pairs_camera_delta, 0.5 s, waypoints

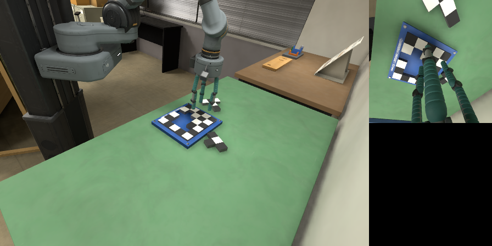R 71 -78 790, -10 79 60, 87 -22 44, 61. Base. Camera 478, 9 -80 -60

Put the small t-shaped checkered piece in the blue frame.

position x=+38 y=+80 z=-90 rotation rx=-4.8 ry=+40.5 rz=+30.6 | base forward=+0 left=+0 turn_left=+0.0
